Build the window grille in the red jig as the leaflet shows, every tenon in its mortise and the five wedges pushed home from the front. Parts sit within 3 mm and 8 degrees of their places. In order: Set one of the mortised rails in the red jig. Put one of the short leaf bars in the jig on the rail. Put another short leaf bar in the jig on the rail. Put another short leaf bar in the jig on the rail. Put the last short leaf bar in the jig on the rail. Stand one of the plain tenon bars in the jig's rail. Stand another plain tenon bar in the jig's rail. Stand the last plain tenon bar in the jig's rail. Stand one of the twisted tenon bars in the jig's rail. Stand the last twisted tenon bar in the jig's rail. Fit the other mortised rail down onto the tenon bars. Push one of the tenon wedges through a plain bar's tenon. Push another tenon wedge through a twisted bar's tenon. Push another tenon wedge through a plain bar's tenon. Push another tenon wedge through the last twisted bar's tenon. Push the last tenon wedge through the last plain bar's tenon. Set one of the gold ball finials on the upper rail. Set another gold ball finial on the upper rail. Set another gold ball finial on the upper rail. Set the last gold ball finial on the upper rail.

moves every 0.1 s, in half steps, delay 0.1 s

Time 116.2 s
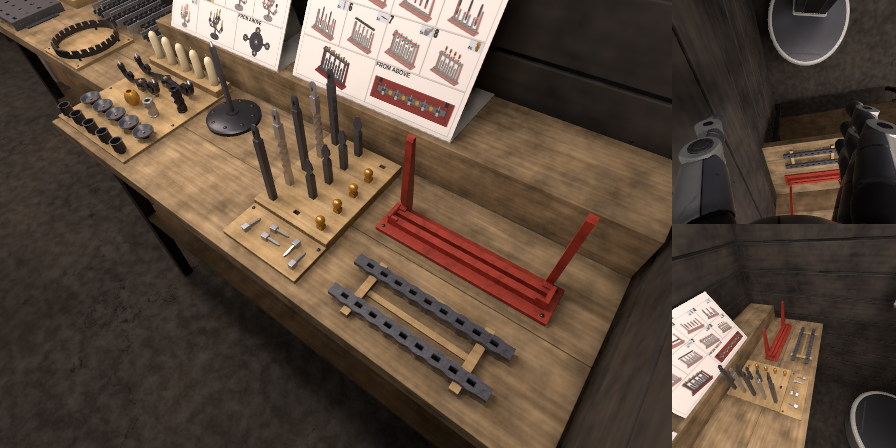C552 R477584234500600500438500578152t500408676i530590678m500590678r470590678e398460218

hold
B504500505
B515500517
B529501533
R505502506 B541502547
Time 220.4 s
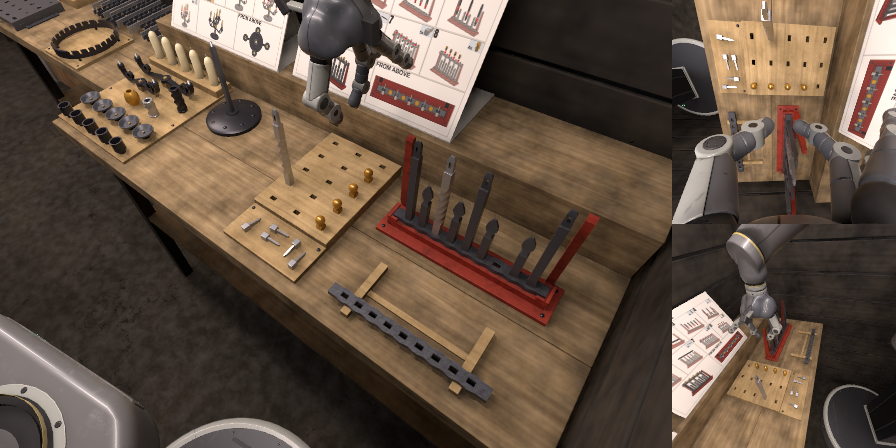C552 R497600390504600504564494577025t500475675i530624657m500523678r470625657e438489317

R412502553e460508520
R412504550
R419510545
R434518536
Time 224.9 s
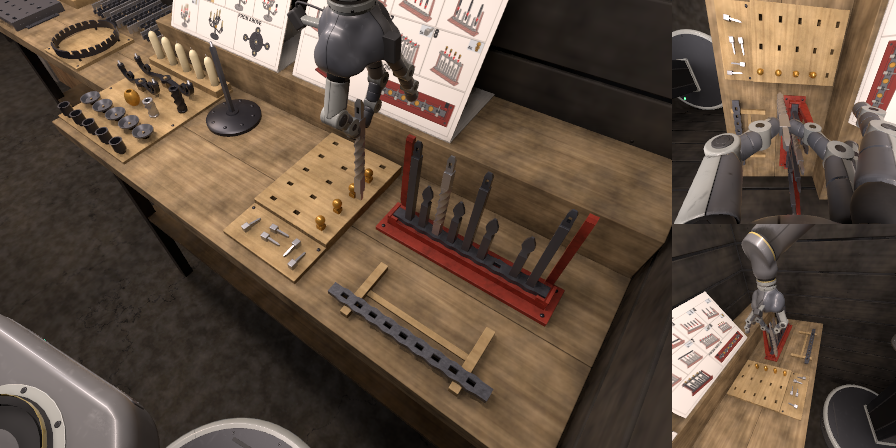C552 R507600377503600503562496578007t500484675i530597675m500514678r470600675e442487312

R582498432
R580498433
R582498432
R583498431500502500500
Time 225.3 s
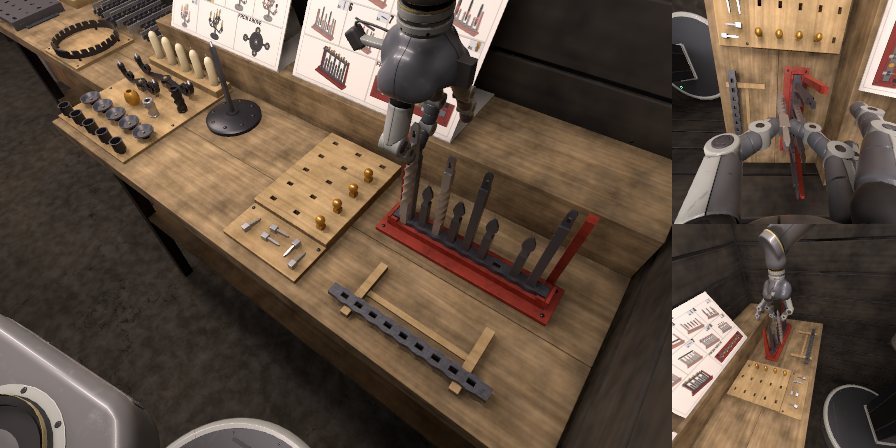C552 R525601362503600503562496578007t500484675i530595676m500514678r470600675e451488309

R584500428
R583502431
R582502437
R575510460500500497500
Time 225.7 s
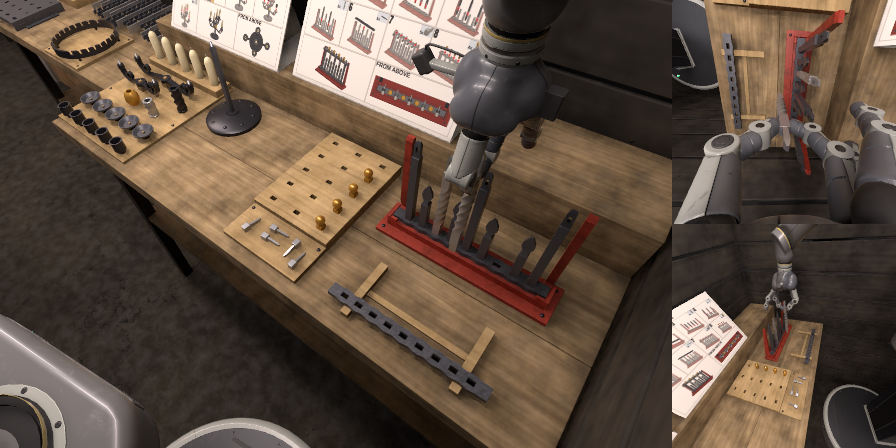C552 R542601348502600503563496578007t500484675i530595676m500514678r470600675e461491306

R562524495
R545534519
R527538522
R513530513
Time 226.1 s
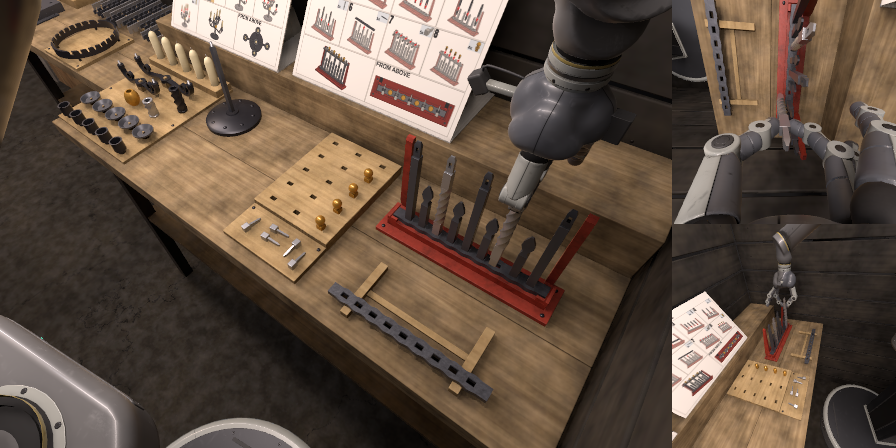C552 R558606344503600503562496578007t500484675i530594676m500514678r470600675e471499308

R504518505e504512512
R498508501e499504508
hold
hold
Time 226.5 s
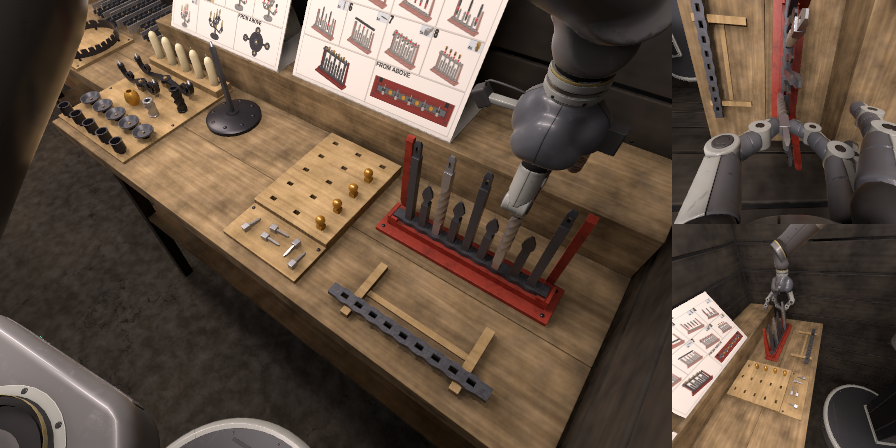C552 R560611345503600503562495578007t500484675i530595676m500514678r470600675e473502311

hold
hold
R500498500
R502498503
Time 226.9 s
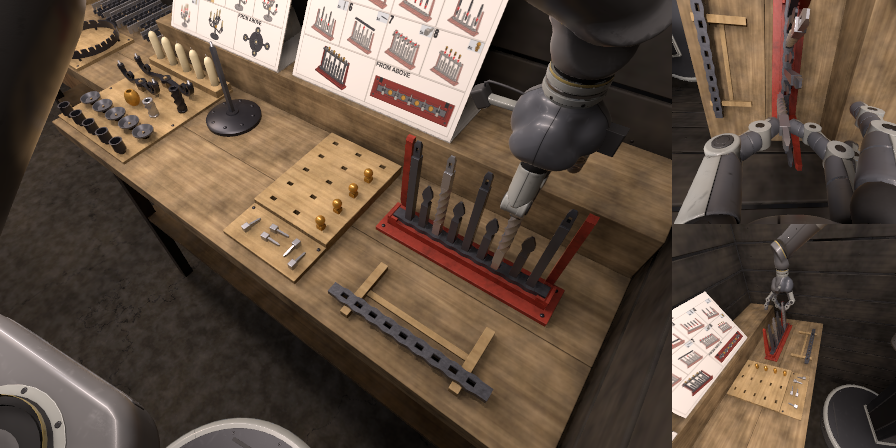C552 R560611345503600503563495578007t500484675i530595676m500514678r470600675e473502311

R506500505
R508502507
R506504508
R506502508
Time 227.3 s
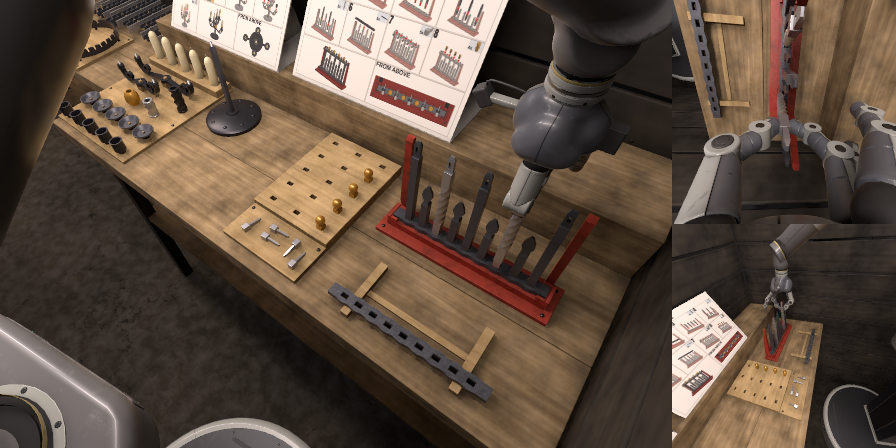C552 R561612346504600504562495578007t500484675i530595676m500514678r470600675e474503311

R506500508500498500500
R506502505
R505506504
R502508503
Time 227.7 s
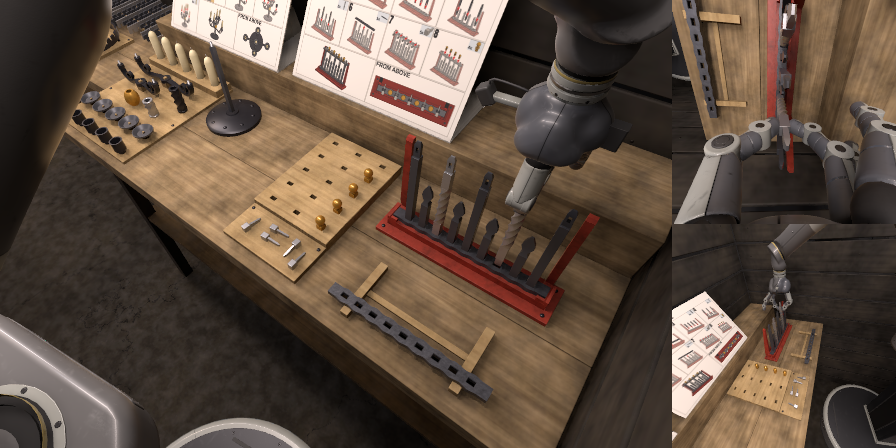C552 R562613348503600503562495578007t500484675i530595676m500514678r470600675e476505312

R500508500
R499508498
R497508500
R498508501503500500500
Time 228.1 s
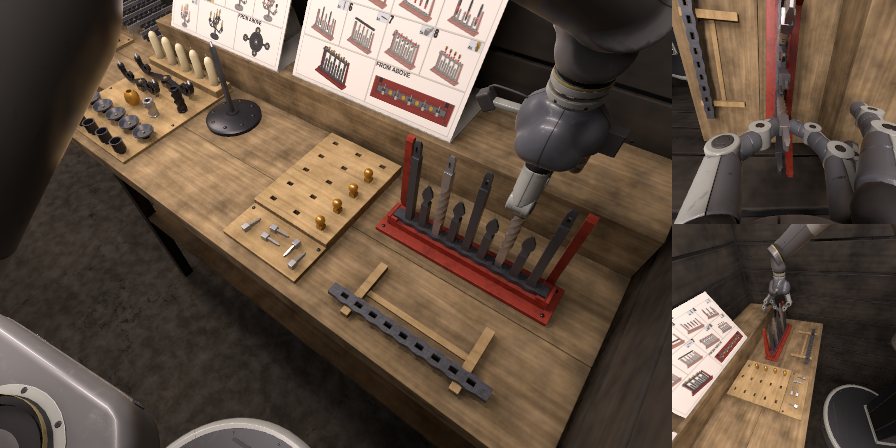C552 R563615348503600503562495578007t500484675i530595676m500514678r470600675e476506313

R500508500
R500508497
R499508496
R498508497502500499500
